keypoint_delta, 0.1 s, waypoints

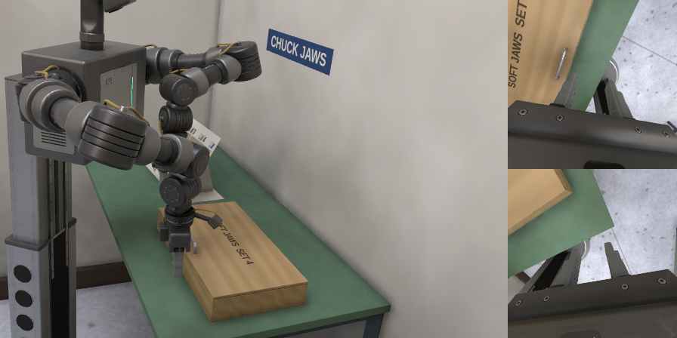R -105 678 1083, 2 100 5, 18 4 -98, 40. L -156 600 1330, 5 99 -14, -82 -4 -57, 45. Base. Camera 880, 4 35 93, 99 -12 0

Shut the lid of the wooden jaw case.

done
